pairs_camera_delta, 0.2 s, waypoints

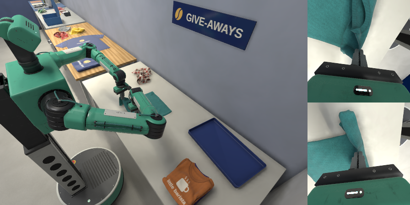R -125 94 1170, -4 75 66, -85 32 -41, 2. L -253 -38 1263, -3 74 67, -74 44 -51, 2. Base. Camera 950, 0 -73 -69

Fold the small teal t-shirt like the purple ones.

R: position x=-16 y=+0 z=-16 rotation rx=+3.4 ry=+2.6 rz=-3.5 grip=+2 | L: position x=-13 y=+6 z=+2 rotation rx=+3.5 ry=+3.9 rz=-1.3 grip=-2 | base forward=+0 left=+0 turn_left=+0.0
